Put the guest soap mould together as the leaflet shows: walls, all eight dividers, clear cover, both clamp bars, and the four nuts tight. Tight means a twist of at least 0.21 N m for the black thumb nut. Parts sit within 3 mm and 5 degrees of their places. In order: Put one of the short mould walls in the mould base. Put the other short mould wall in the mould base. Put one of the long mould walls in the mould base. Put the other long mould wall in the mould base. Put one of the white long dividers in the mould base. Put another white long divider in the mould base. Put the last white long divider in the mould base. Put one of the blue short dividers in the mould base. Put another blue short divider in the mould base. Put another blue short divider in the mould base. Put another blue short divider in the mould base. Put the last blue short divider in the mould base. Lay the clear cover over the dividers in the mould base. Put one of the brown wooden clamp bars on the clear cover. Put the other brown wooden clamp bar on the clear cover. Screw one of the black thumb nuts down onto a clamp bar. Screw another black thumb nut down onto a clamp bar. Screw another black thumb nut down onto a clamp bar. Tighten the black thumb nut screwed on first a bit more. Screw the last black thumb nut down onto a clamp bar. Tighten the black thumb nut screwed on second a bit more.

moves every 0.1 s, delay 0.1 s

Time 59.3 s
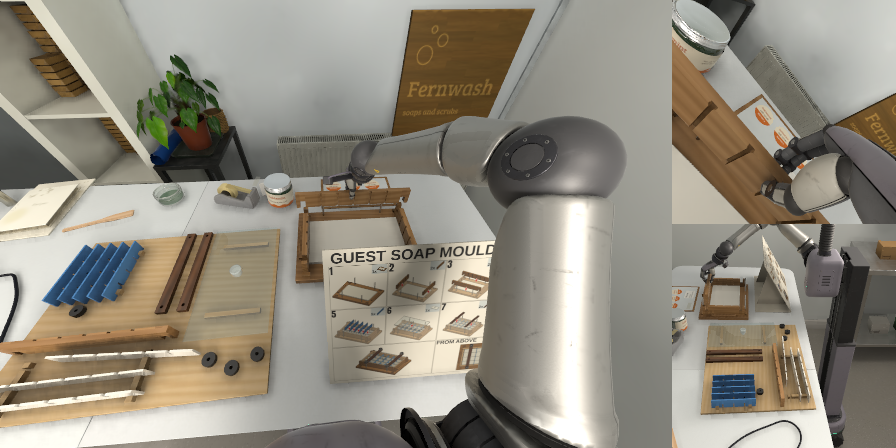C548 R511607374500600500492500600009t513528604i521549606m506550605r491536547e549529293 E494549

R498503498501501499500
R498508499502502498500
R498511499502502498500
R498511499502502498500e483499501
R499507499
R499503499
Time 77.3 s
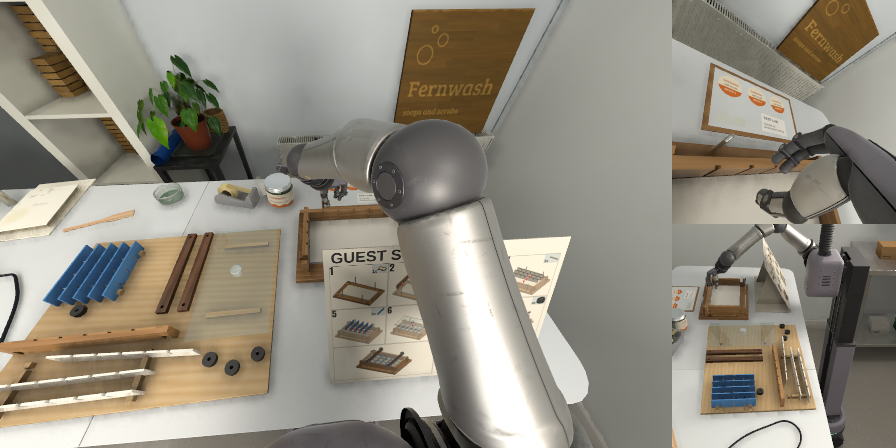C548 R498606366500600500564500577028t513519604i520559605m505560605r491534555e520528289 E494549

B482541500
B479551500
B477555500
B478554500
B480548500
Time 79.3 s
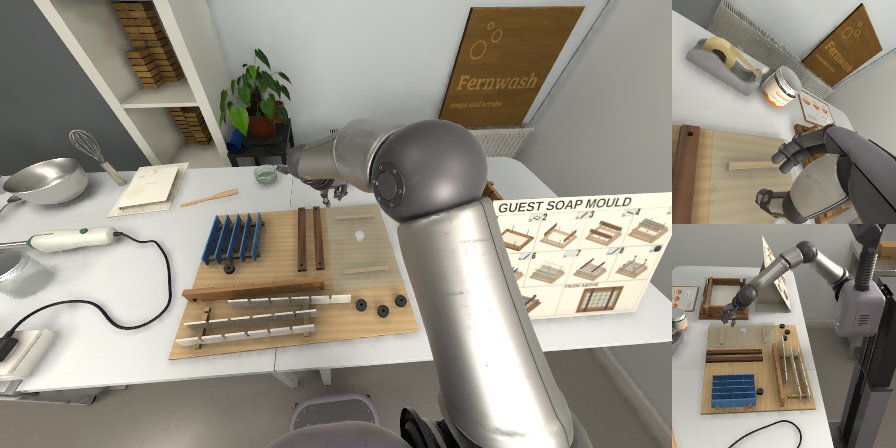C548 R498606366501600500564500577028t513519604i520559605m505560605r491534555e524529290 E494549

B493571500
B493567500
B493563500
B493557500
B495549500
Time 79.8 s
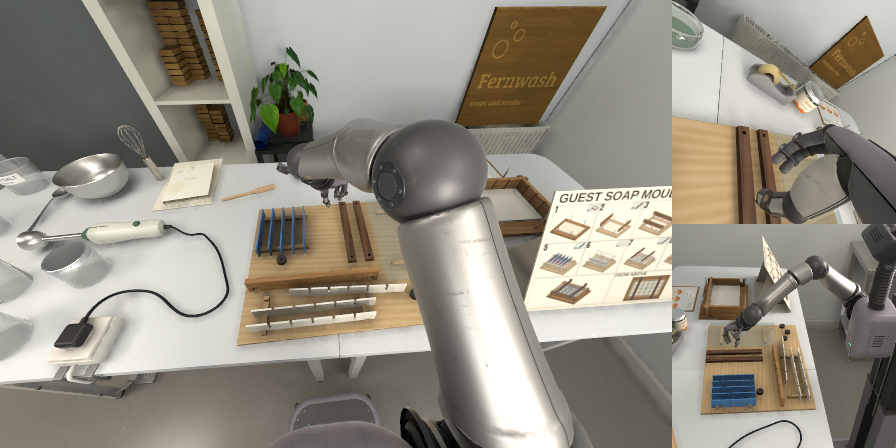C548 R498606366501600500564500577028t513519604i520559605m505560605r491534555e524529290 E494549

B496541499
B497532500
B497522500
B498512500
hold
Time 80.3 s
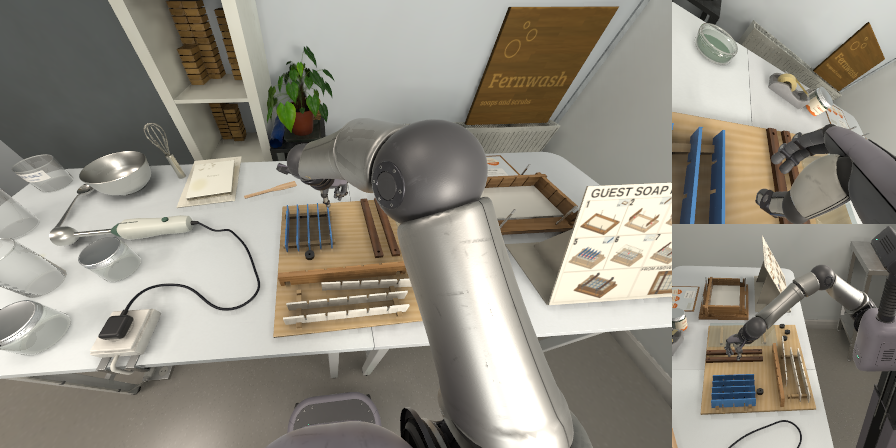C548 R498606366501600500564499577028t513519604i520559605m505560605r491534555e522529290 E494549

hold
hold
hold
hold
hold
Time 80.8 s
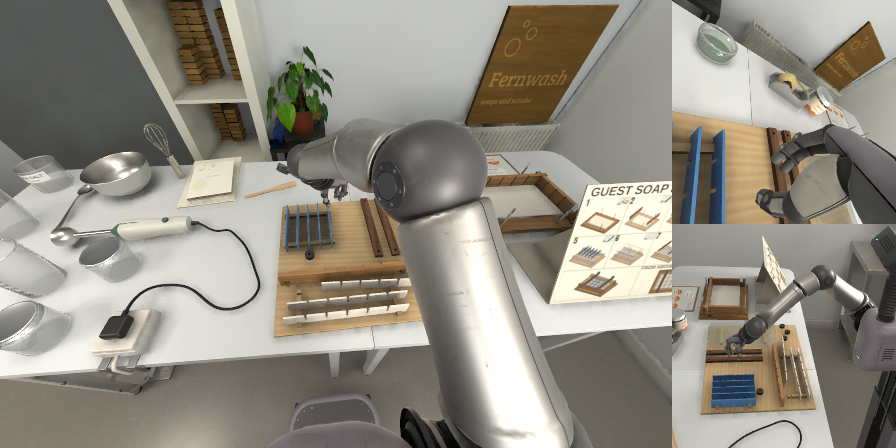C548 R498606366500600500564500577028t513519604i520559605m505560605r491534555e520529289 E494549

hold
hold
hold
R500501497500503502500
R500503495500509505500
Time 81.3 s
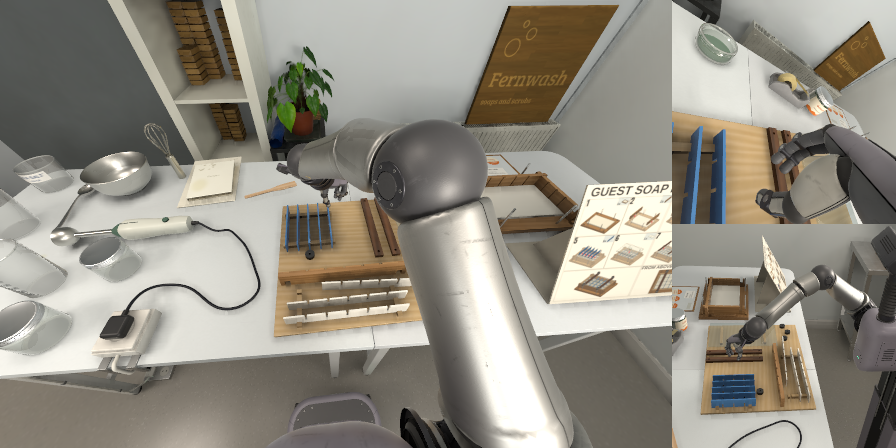C548 R498606366500600500564500577028t513519604i520559605m505560605r491534555e520529289 E494549

R501506491499517509500e509501504
R502509487498524513500e513503507
R504511483497532515500e518504509
R505512479497539517500e520504509
R505512476496545517500e523505510
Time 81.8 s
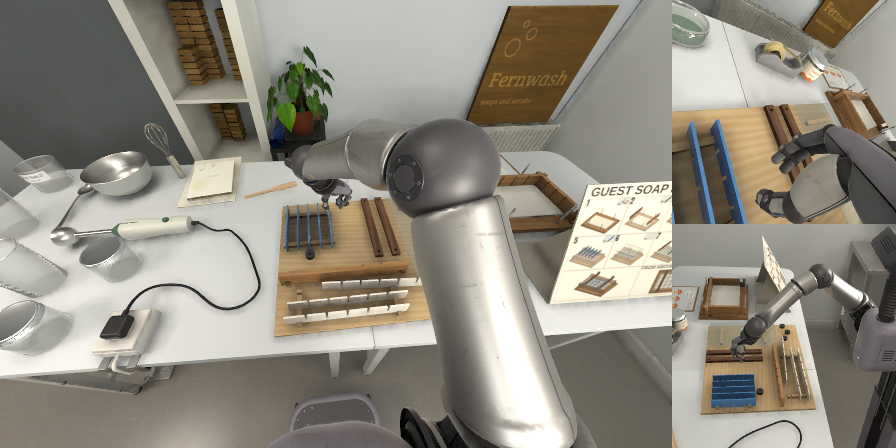C548 R498609362484599500584513553028t513519604i520559605m505560605r491534555e524529291 E494549

R506511472495550516500e526506510
R507509469493554514500e528508511
R508506467491557511500e530510510
R509503465489558507500e531511510
R510500463487558503500e531512509
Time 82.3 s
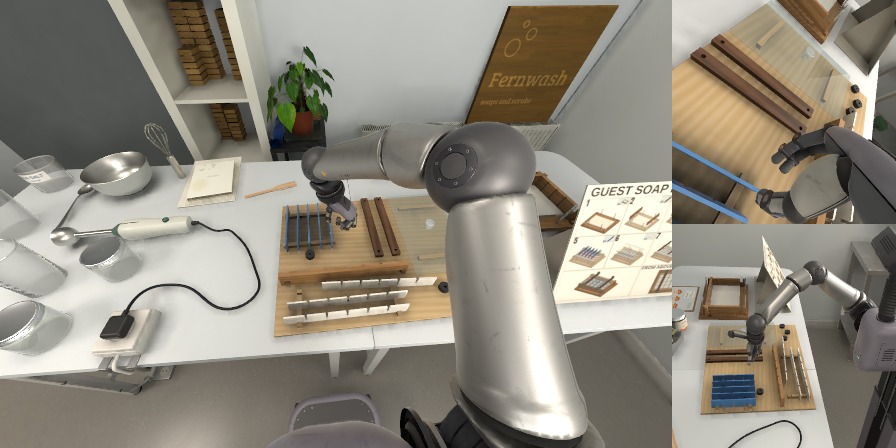C548 R501613350467594512592534479028t513519604i520559605m505560605r491534555e535532295 E494549

R511496463486556499500e531512507
R512492463486553496500e530512506
R512489465485548493500e528512504
R512487468485542491500e526512503
R511486472486536490500e523512503
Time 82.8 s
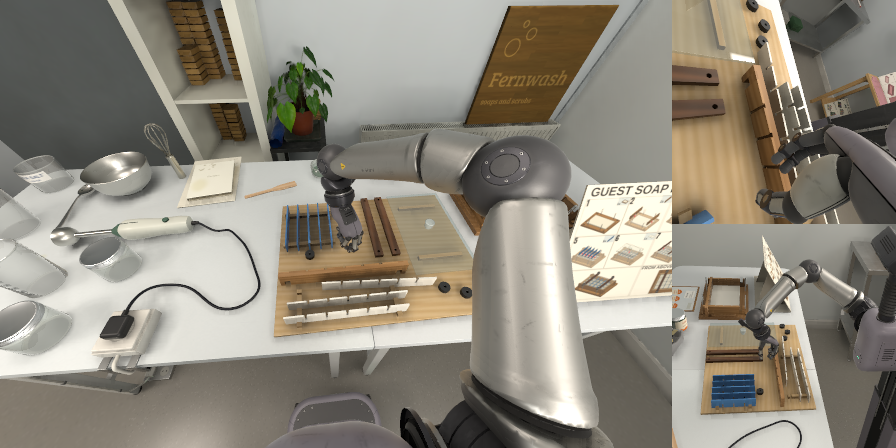C548 R507611335482597514548521415028t513519604i520559605m505560605r491534555e547536298 E494549

R510487476487530490500e520510502
R508488480489524491500e516508501
R507491485492517493500e512507501
R504493490494511495500e508505500
R502496495497506497500
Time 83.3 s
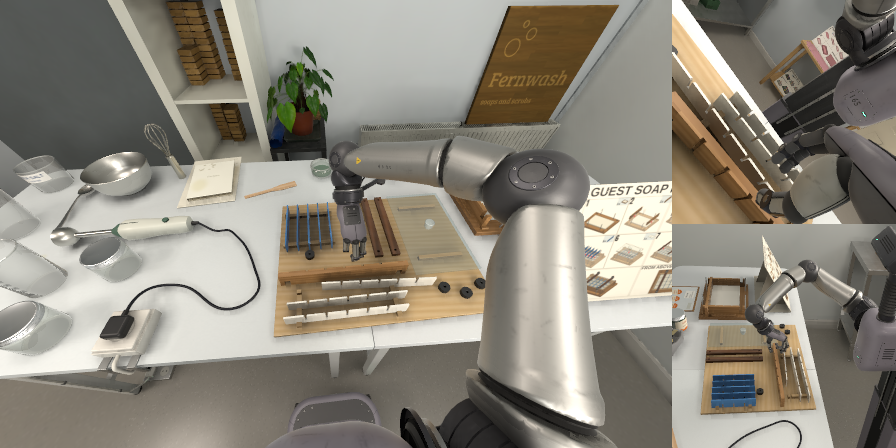C548 R512606326498600502513502401028t513519604i520559605m505560605r491534555e556540299 E494549

hold
R499499498
hold
hold
hold
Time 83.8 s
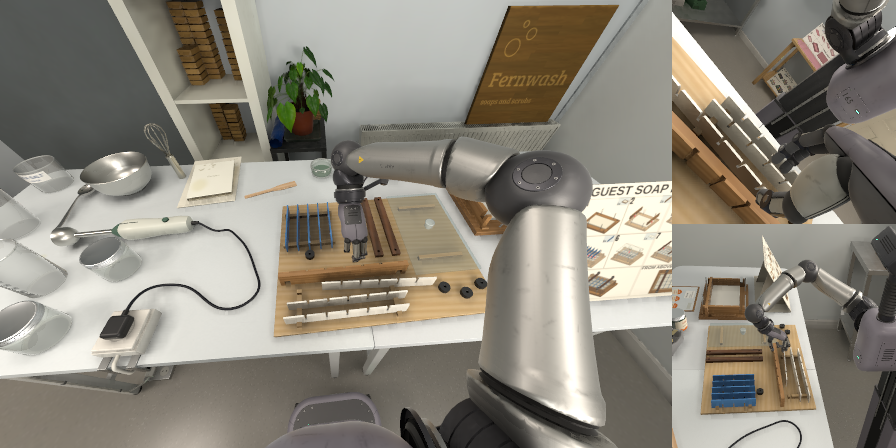C548 R512606325500600500510500400028t513519604i520559605m505560605r491534555e557541299 E494549

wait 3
R498499499
hold
hold
R499500499
hold
R499503499
R499514499
R499525499
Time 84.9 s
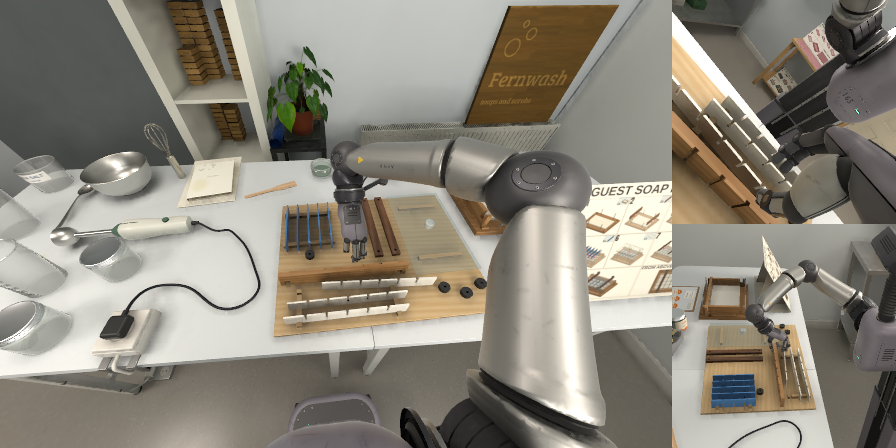C548 R512606325500600500510500400028t513519604i520559605m505560605r491534555e557541299 E494549

R499531499
R499529500
R499519499
hold
hold
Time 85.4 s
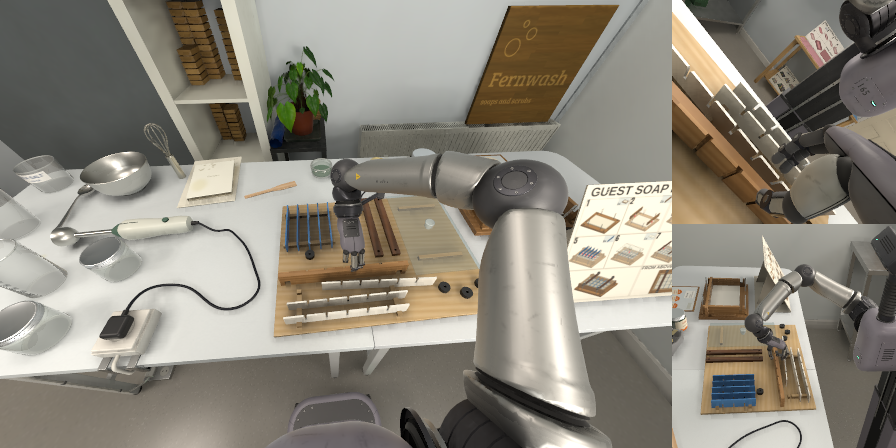C548 R512617325500600500510500401028t513519604i520559605m505560605r491534555e556546301 E494549

hold
hold
R495503498i500499500
R490508496t500506499i499497499m500497499
R487511495500499500500t500502500i500498500m500498500
R488510495t500506499i499497499m500497499
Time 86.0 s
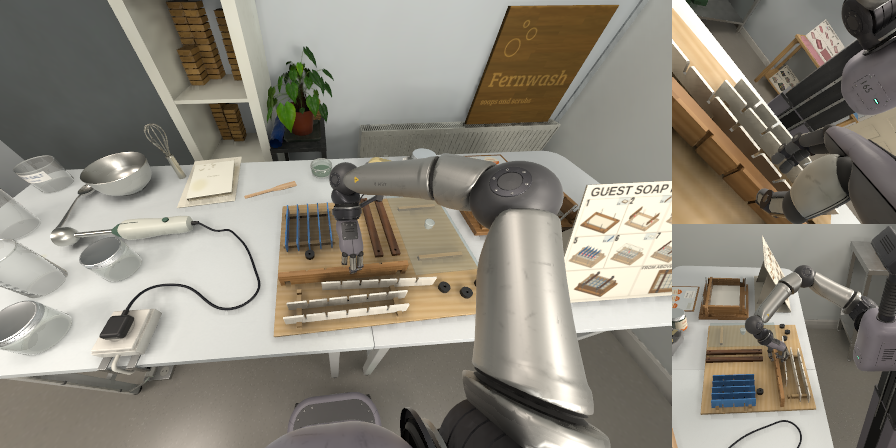C548 R511619324500600500510500400026t513520604i520558605m505559605r491534555e555546302 E494549

R492506496t500499501i500500501m500499501
Rt500505499i500498499m500497499
Rt500498501i500501501m500501501
R499500499m500501500
hold
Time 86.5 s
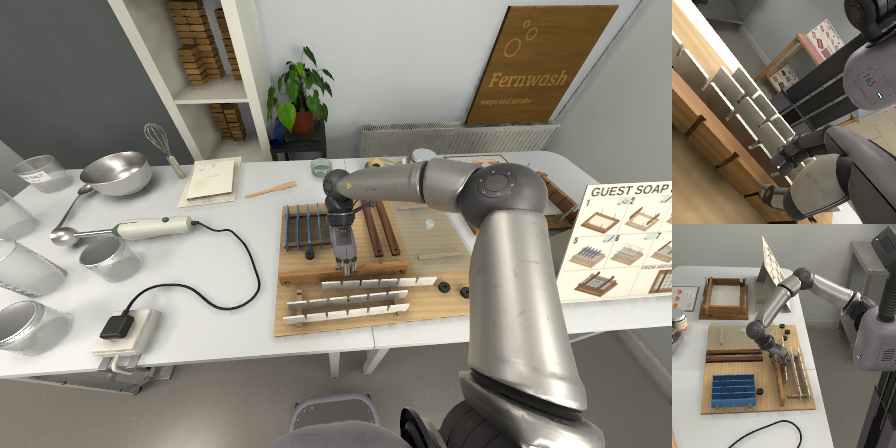C548 R508621323500600500511500401020t513524604i520557605m505556605r491534555e553547303 E494549

hold
R500504500
R501508500
R501512500
R500511500
R499508500
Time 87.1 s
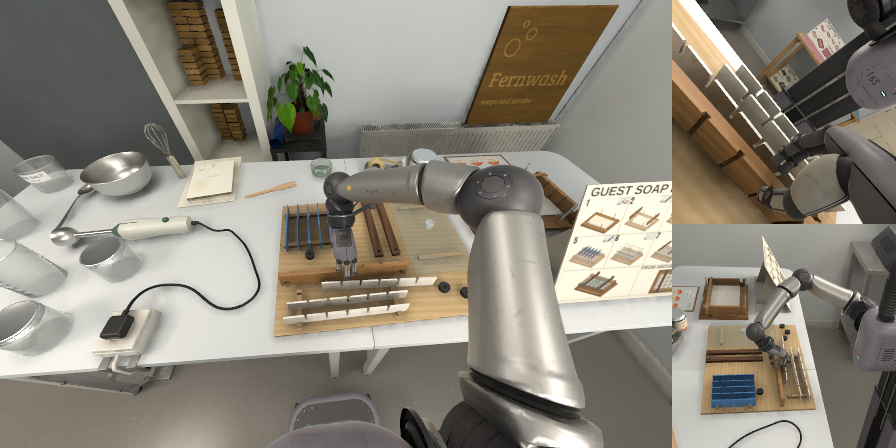C548 R508624323500600500511500401023t513522605i520558606m505557605r491534555e553549304 E494549

hold
R499500499
hold
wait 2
Rt500505500i500494500m500496500
Rt500506500i500493500m500495500
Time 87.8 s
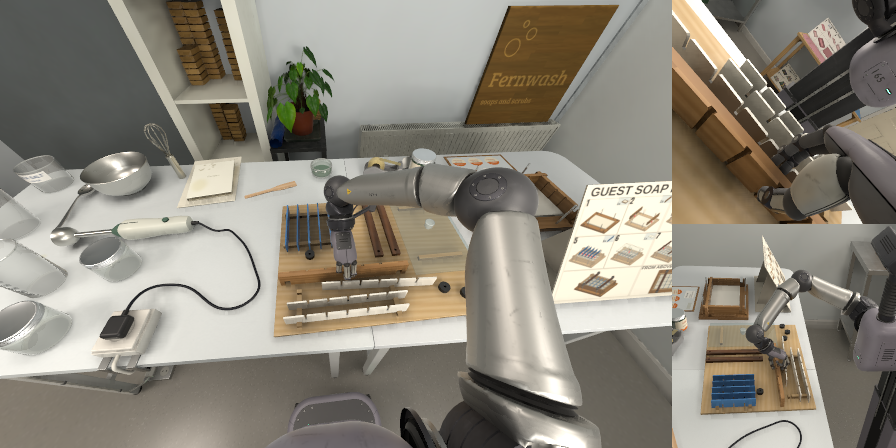C548 R508626324500600500511500401023t513522605i520558606m505557605r491534555e552550304 E494549

Ri500493499
Rt500505500i500493499m500495500
Ri500498500m500495500
Rt500500499i500499500m500495500
Rt500505498i500497499m500499499
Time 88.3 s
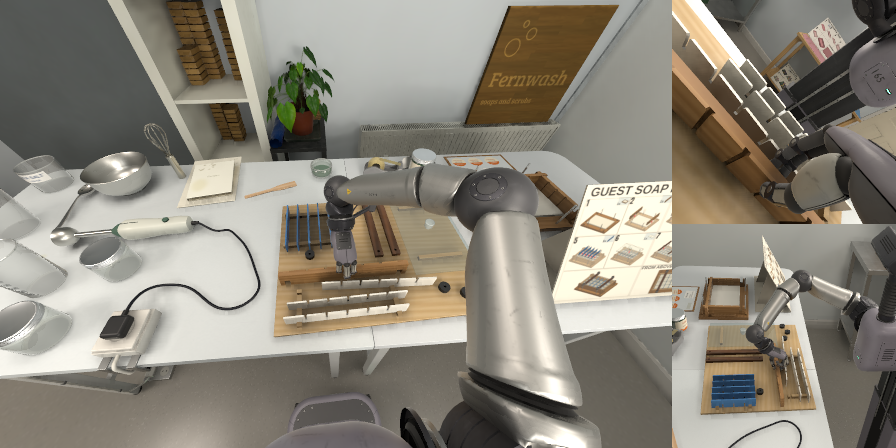C548 R508626324500600500511500401012t513527605i520551606m505552605r491534555e552550304 E494549

Rt501513496i499493498m500496498r500500499
Rt502521493i498490496m499493496r500500497
Rt502522492i498489496m499491496
R499497499
R499488499r500500498
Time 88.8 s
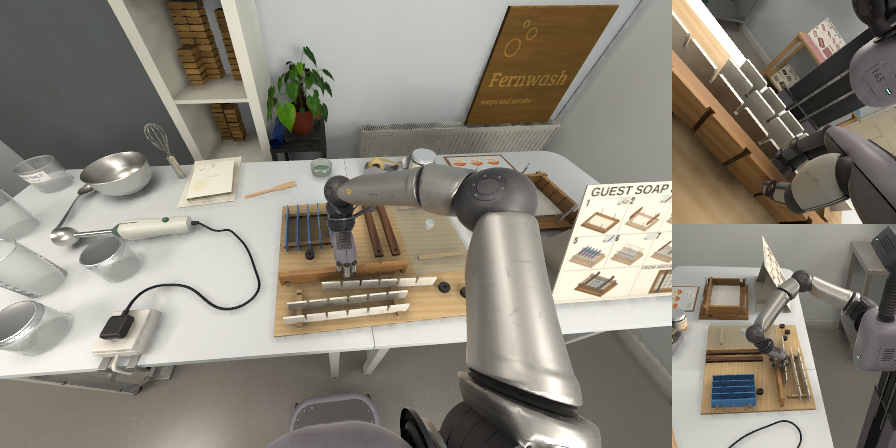C548 R508626324500600500511500401009t512529604i520550606m505550605r491534553e552550304 E494549

R499475499r500500498
R499459499r500500498
R500448498
R500442499t503520492r500501498
R499442500
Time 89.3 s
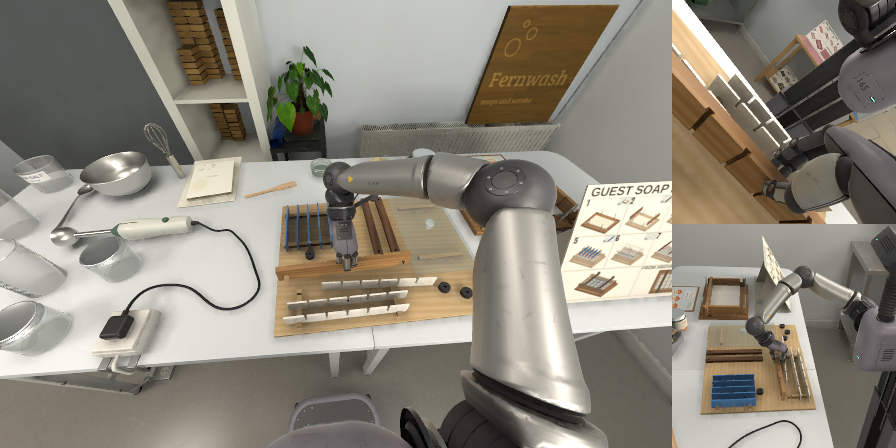C548 R508617324500600500511500401009t512529604i520550606m505550605r492534550e554545301 E494549

R496447504500501500500
R492455510500502500500m500491495r500501498
R487471516500503500500
R484485520
R487496515
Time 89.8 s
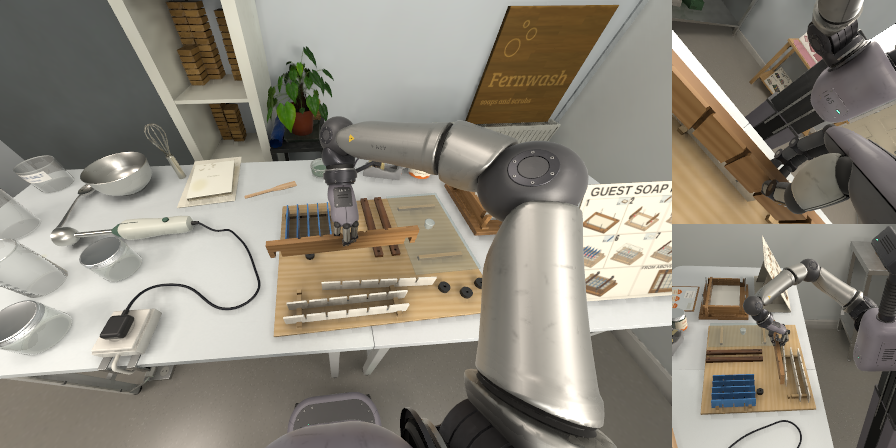C548 R506594327499600500509500400009t512529604i520550606m506550605r491535547e552538299 E494549

R492499508
hold
hold
hold
hold
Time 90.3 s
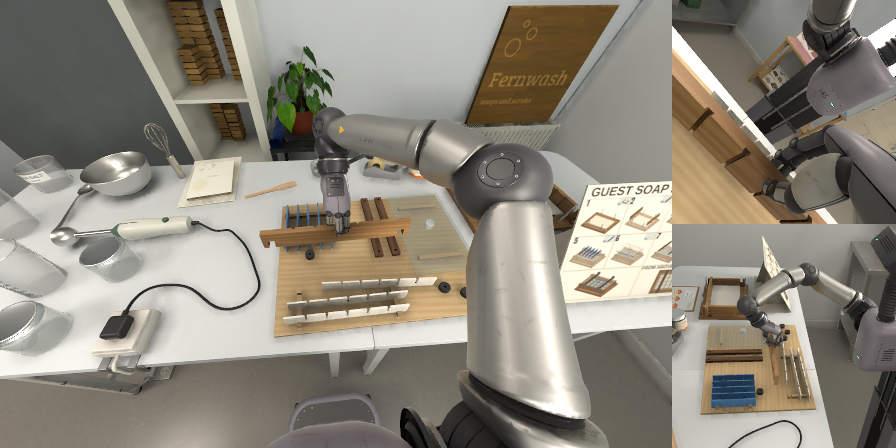C548 R503593331499600500508500400009t512529604i520550606m506551605r491535547e547539300 E494549

B500495500
B501487500
R501499499500501500500 B502477500
B503468500
B504459500
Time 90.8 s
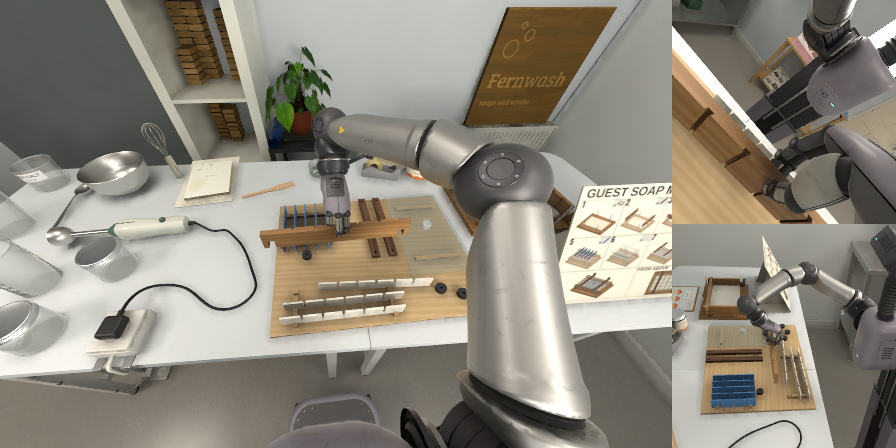C548 R504593331500600500508500400009t512529604i520550606m506551605r491535547e548539300 E494549

B505451500
B505443500
B505437499
B506433499
B507430500
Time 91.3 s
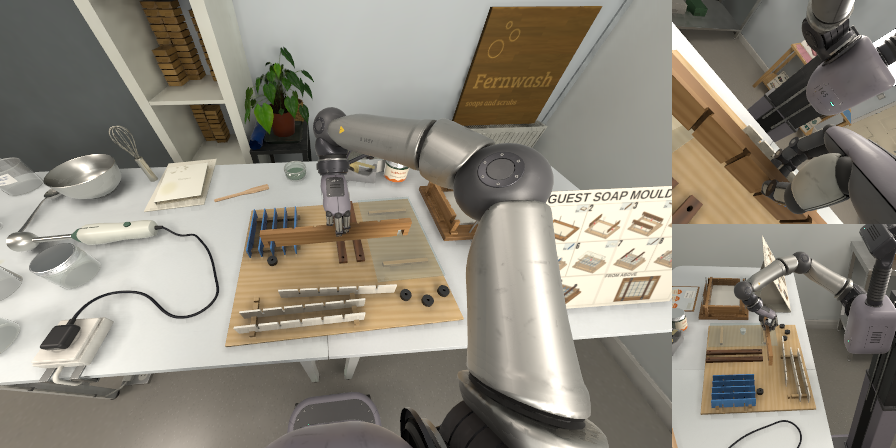C548 R504593331500600500507500400009t512529604i520550606m506551605r491535547e551539301 E494549

B507428500
Rt503519493i498488496r500501500 B506427500
B506427499
B506429500
B507432500
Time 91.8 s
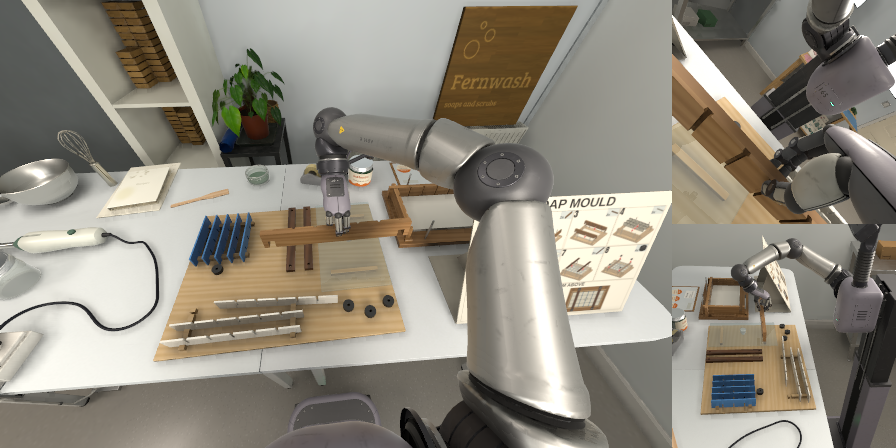C548 R503593331499600500507500400009t513529604i521549606m506550605r491536547e547539300 E494549

B506437500
B505442499
B504449500
B504457500
B503466500
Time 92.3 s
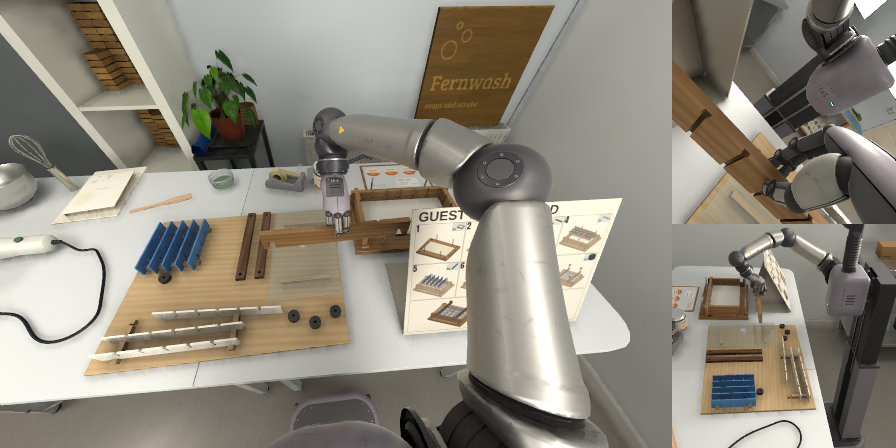C548 R503593331499600500507500400009t513529605i521549606m506550605r491536547e546539300 E494549

B502475500
Rt504520492i497489495m499491496 B501484500
B502492500
B507492500
B517484500
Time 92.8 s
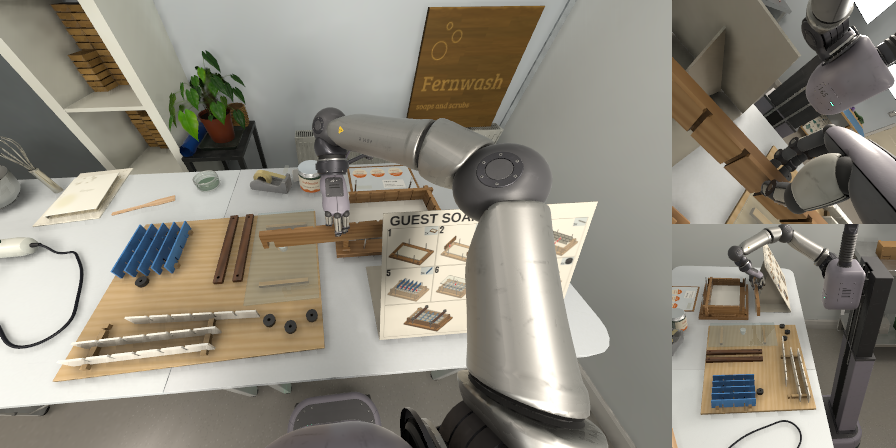C548 R503593331499600500507500400009t513529605i520549606m506550605r491536547e546539300 E494549

B528473500
B537464500
B542458500
B543457500
B539460500
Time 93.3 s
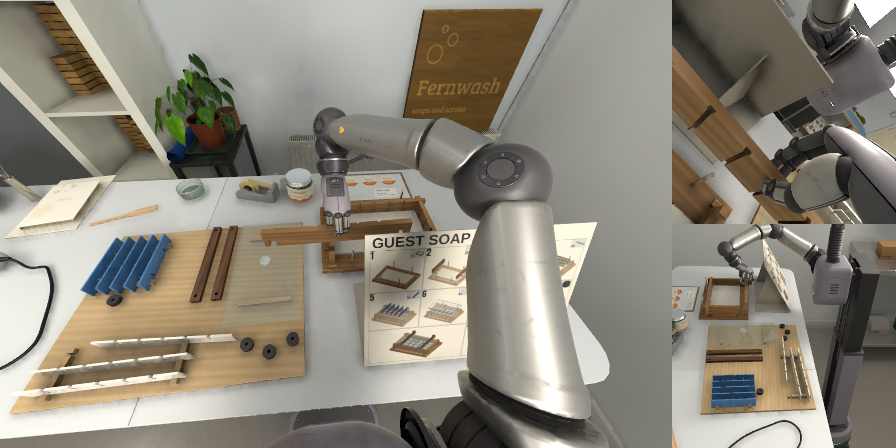C548 R503593331500600500507500400009t513529604i520550605m505550605r491536547e547539300 E494549

B533467499
B524476500
B512488500
hold
hold
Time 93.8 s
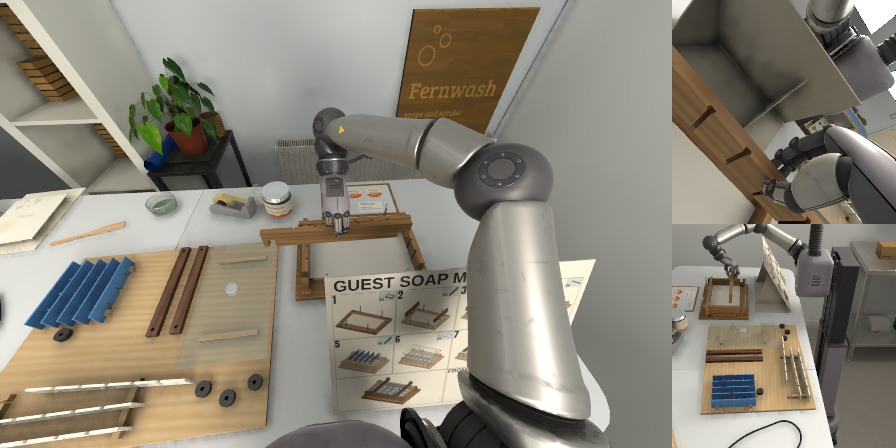C549 R503593330499600500507500400009t513529604i520550605m505550605r491536547e546539298 E494549

hold
hold
hold
hold
hold
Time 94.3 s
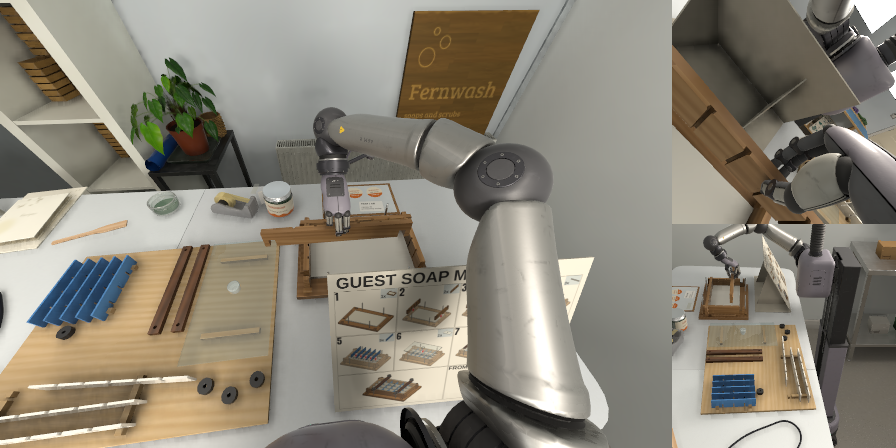C548 R503593331499600500507500400009t513529604i520550605m505550605r491536547e547539300 E494549

hold
hold
hold
R504498491
R510498483500499500500
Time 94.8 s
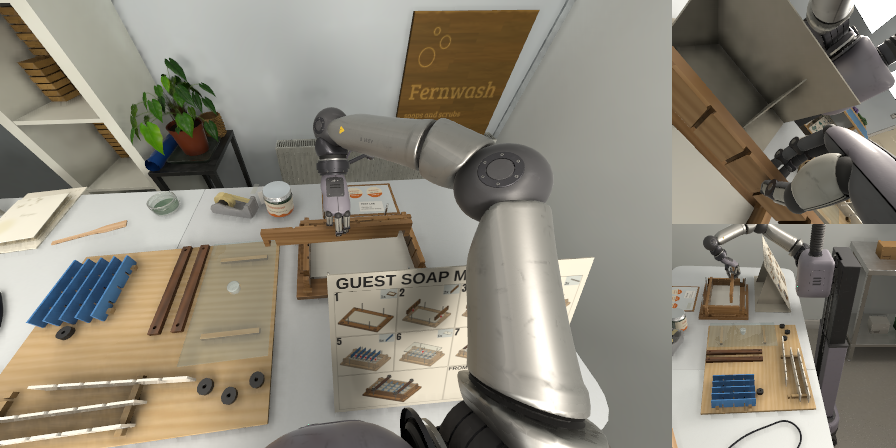C548 R503593331499600500507500400009t513529604i520550605m505550605r491536547e547539300 E494549

R523497477
R535498475
R541501476t502519493i498488495
R540505478
R527515484
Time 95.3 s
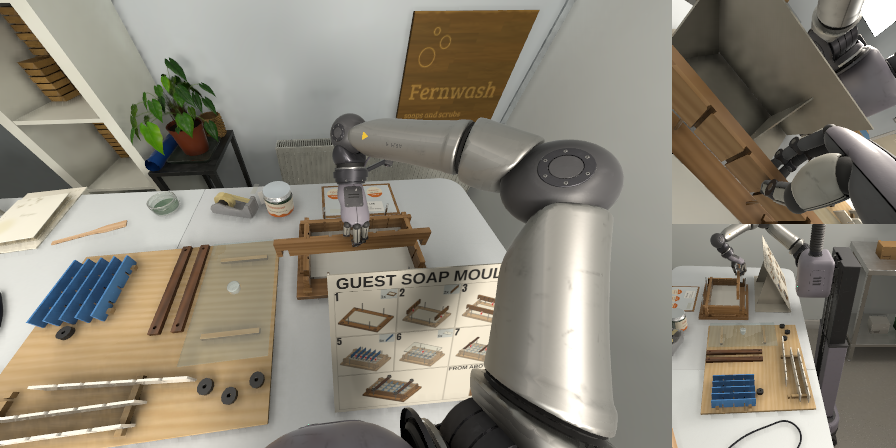C548 R514593323499600500508500400009t513529605i520550605m505550605r491536547e560536295 E494549

R513525491
R503529497
R499527499
R499517500
hold
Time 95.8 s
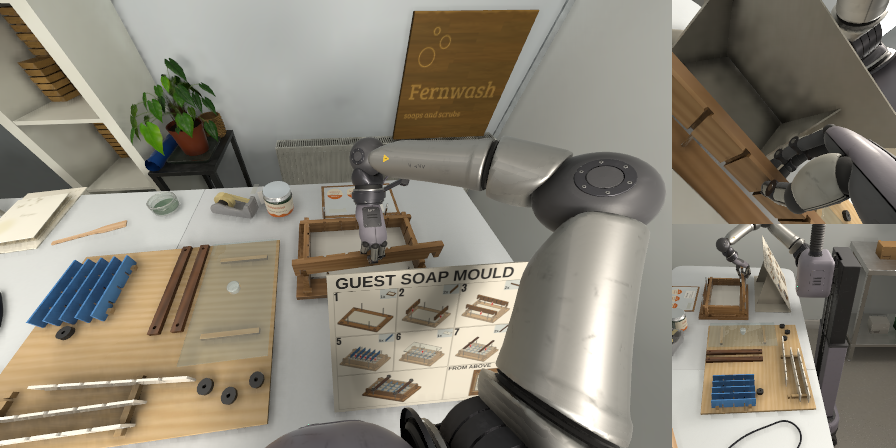C548 R521602319499600500508500400009t513528605i521549605m505550605r491536547e567538294 E494549

hold
hold
hold
hold
R499504501501501502500
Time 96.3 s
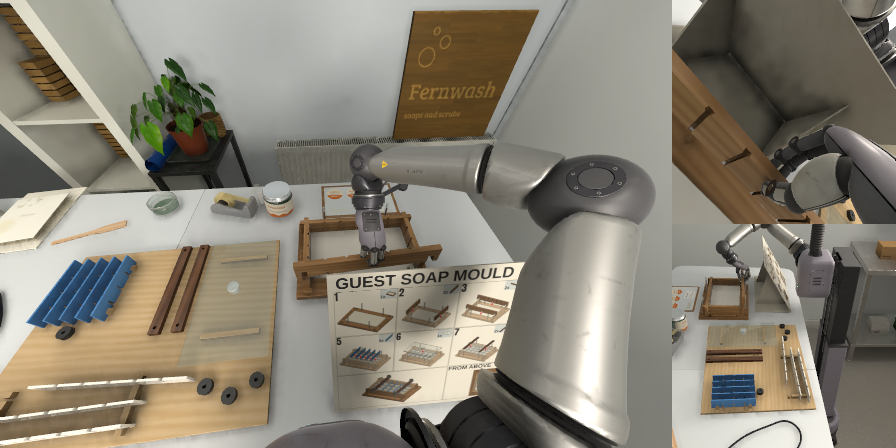C548 R521605319499600500508500400009t513528605i521549605m505550605r491536547e566539294 E494549

R498509503501502503500
R498513504501502504500
R498513505501502503500
R498509503501502502500t504520492i497489496
hold
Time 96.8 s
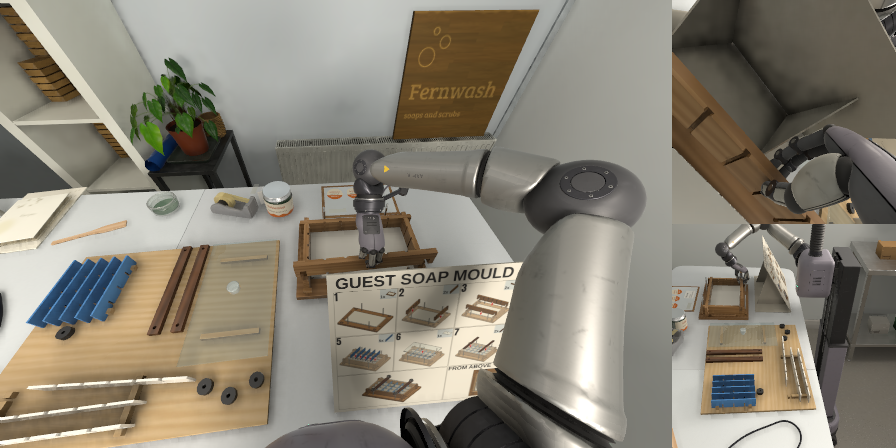C548 R520609321495600501506501400009t513528605i521549605m505550605r491536547e567541295 E494549

R499500499
hold
hold
R499499499500498500500
R499499498500496500500
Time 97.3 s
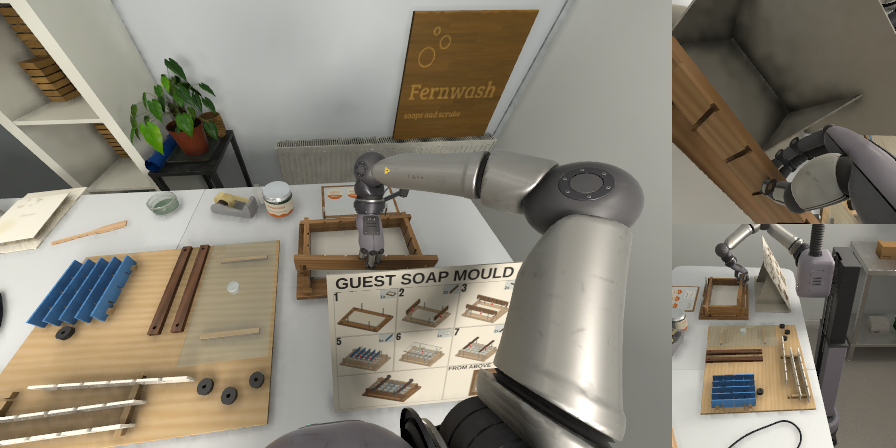C548 R520610321495600501505502400009t514529605i519550606m505550605r491536547e568542296 E494549

R499499498500495500500
R499500498500495500500t502519493i498487495
hold
R499501499
hold
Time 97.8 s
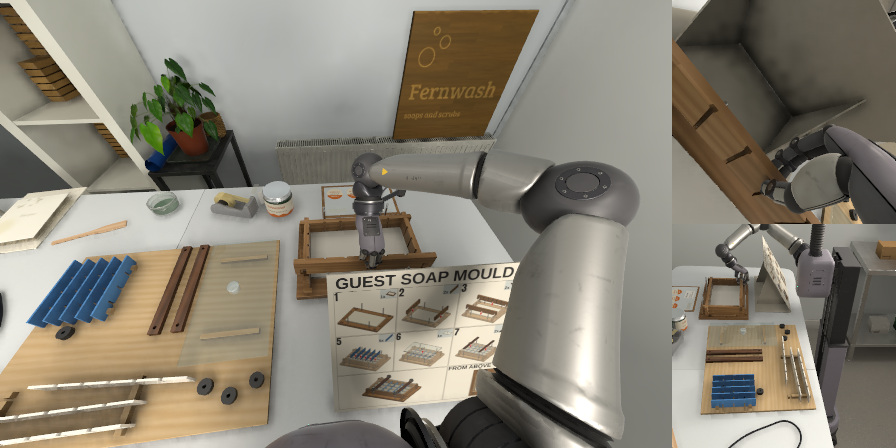C548 R521610321495600501510502401009t513528605i519550605m505550605r491536547e567542296 E494549

R499501500
R499500501
R499500501
R499500500
R499501498
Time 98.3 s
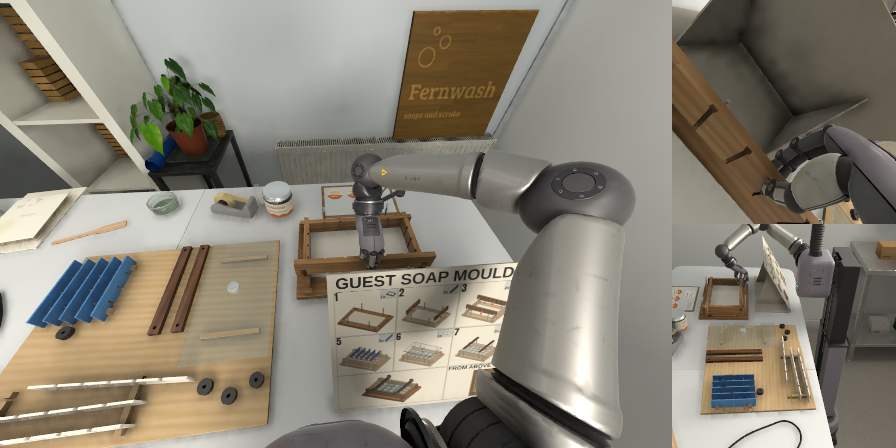C548 R521611321495600501511501401009t513528605i519550605m505550605r491536547e567542296 E494549

hold
R500501498
R499501498500499499500t501520492i499488495
R499500499
hold
